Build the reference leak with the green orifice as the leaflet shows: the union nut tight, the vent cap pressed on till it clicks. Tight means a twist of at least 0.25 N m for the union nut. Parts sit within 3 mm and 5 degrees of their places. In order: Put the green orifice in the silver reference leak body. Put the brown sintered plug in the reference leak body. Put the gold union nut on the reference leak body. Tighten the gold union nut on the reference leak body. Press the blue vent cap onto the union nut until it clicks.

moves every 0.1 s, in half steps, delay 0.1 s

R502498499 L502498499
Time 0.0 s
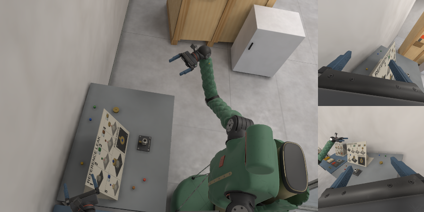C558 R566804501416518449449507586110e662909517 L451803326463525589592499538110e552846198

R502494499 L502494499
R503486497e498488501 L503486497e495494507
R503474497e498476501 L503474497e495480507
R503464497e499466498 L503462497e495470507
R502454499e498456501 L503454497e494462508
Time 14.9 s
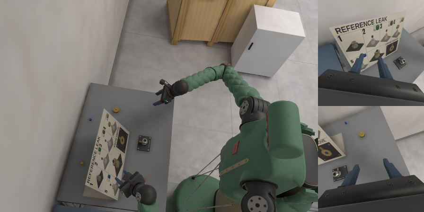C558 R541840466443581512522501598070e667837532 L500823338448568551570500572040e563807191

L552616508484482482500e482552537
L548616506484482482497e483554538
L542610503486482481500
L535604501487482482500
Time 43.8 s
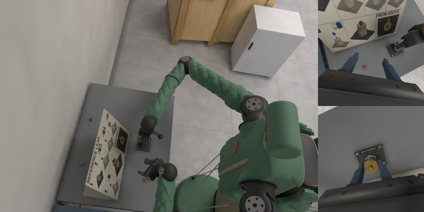C558 R529870408500600500461500408039e591817517 L526842357454581536561500579070e548826215

R503498500500616500500
R503498500500616500500
R503498500500618500500
R503498500500616500500
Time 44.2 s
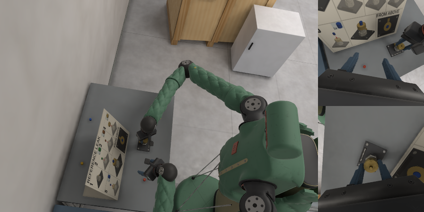C558 R529870408500600500405500469039e593824516 L526842357454581536561500579070e548826215

R503498500500616500500
R503498500500616500500
R504498499500616500500
R504498499500616500500
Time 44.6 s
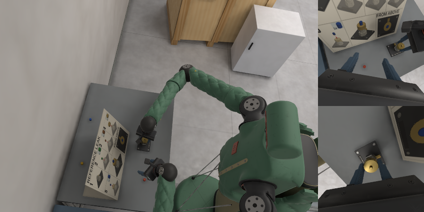C558 R529870408500600500414500552039e596832513 L526842357454581536561500579070e548826215

R504498499500616500500
R504498499500614500500
R504498499500614500500
R504498499500616500500
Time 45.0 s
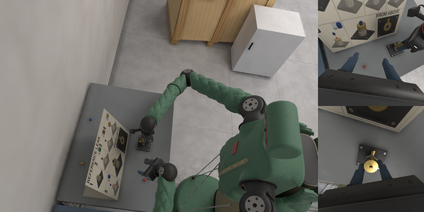C558 R529870408500600500483500598039e599840510 L526842357454581536561500579070e548826215

R504498499500616500500e515554468
R504498499500618500500
R504498499500618500500
R504498499500620500500
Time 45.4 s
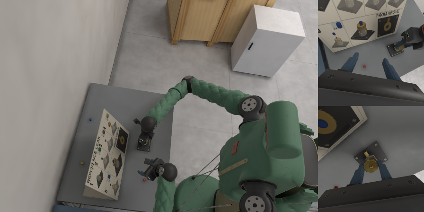C558 R529870408500600500563500577039e603851504 L526842357454581536561500579070e548826215

R504498499500622500500
R504498499500610500500
R503498497500568500500
hold
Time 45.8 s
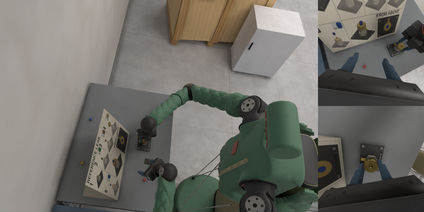C558 R529870408500600501599500515039e606861496 L526841357454581537561500579070e548826215

hold
R504498499497500500500
hold
hold
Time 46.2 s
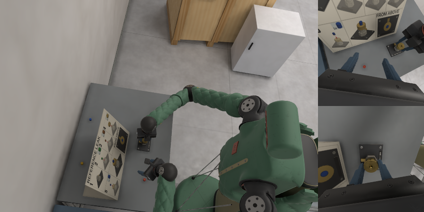C558 R529870408500600500599500512039e606861496 L526842357454581536561500579070e548826215

R503498500500500500500
hold
hold
hold
R503498500500500500500
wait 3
R503498500500500500510
hold
hold
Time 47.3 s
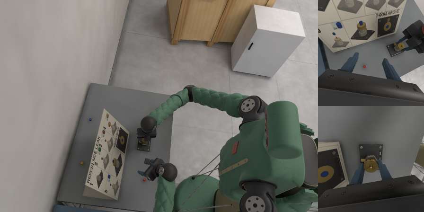C558 R529870408500600500599500512045e606861496 L526842357454581536561500579070e548826215

hold
R501496502500498500500
R502496499500466500500
R503498497500424500500
